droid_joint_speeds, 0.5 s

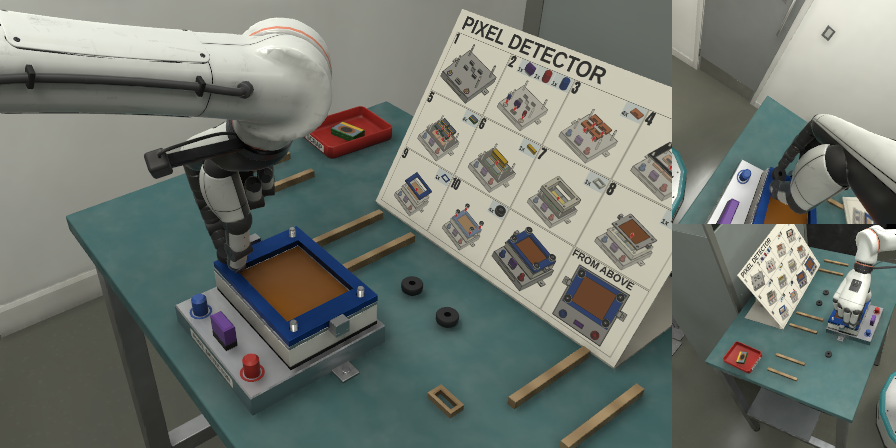R joints 17 -3 111 13 87 -124, 490 12 97, 0 0 -100, 34 94 0, 9, tips 21 44 176, 22 88 179, 9 61 101, -14 57 90, -30 56 81. Torso joints 355. Base. Camera 68 -517 611, 61 52 -59, 64 -77 -2

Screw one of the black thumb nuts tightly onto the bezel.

[-0.03, -0.33, 0.33, 0.23, -0.67, 0.97, 1.00, 0.000, 0.002, 0.001, 0.000, 0.002, 0.002, 0.001, 0.001, -0.015, 0.001, 0.003, -0.015, -0.001, 0.004, -0.011, 0.000, 0.000, 0.000, 0.000]
